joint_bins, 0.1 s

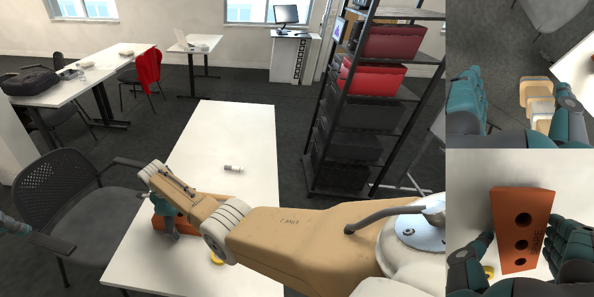R joints 45 4 42 -7 -83 55, 638 -250 46, 5 -24 -97, 71 -68 20, 116, tips 0 -73 181, 43 69 184, 14 69 184, -14 69 184, -43 69 184. L joints 54 16 65 18 -117 100, 653 243 288, 0 0 -100, 0 -100 0, 156, tips 0 97 180, 43 -93 183, 14 -93 183, -14 -93 183, -43 -93 183. Torso joints 593. Head -36 36. Camera 95 -51 777, 65 -48 -59, -59 -81 1

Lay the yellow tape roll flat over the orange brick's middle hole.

124 128 143 128 117 126 188 128 128 128 128 128 128 128 128 128 128 128 128 128 128 128 128 128 128 128 128 128 255 128 128 128 128 128 128 128 128 128 128 128 128 128 128 128 128 128 128
